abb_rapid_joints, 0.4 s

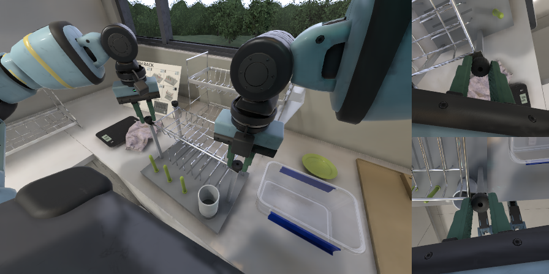R joints 151 3 -106 99 127 -73 82, 376 55 1091, 0 0 -100, 5 -100 0, 24. L joints 139 71 -99 112 104 -101 -91, 422 377 1088, 0 0 -100, -73 68 0, 25. Torso joints 436. Base. Head 26 43. Camera 171 37 1352, 65 33 -68, 45 -90 0
T_ROB_R: MoveAbsJ [151.1,3.2,-106.4,99.0,126.6,-73.3,81.9], vmax, fine, tool0;
T_ROB_R: g_MoveTo 23.6;
T_ROB_L: MoveAbsJ [139.4,70.8,-98.7,112.0,104.0,-101.4,-91.0], vmax, fine, tool0;
T_ROB_L: g_MoveTo 24.7;
Set_torso [436.0];
Set_base [0.0,0.0,0.0];
Set_head [26.5,43.1];

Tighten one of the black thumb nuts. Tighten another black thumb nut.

T_ROB_R: MoveAbsJ [158.7,0.2,-114.2,99.1,135.3,-66.7,124.9], vmax, fine, tool0;
T_ROB_R: g_MoveTo 0.3;
T_ROB_L: MoveAbsJ [137.1,70.8,-96.4,111.9,103.7,-102.0,-139.8], vmax, fine, tool0;
T_ROB_L: g_MoveTo 0.0;
Set_base [0.0,-0.1,0.0];
